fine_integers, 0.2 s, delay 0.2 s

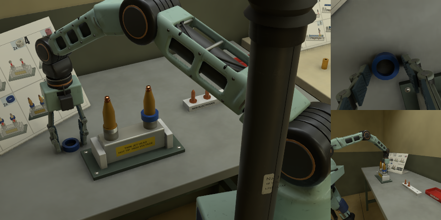R 544 398 25, -1 0 -100, 22 -97 0, 60. Base. Camera -476 335 775, 82 -17 -55, -21 -98 -2
54354,39774,2518,31215,3520,-221,5972,0,0,0

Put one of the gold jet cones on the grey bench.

54528,37510,9577,31224,3533,-188,4597,-2,0,1
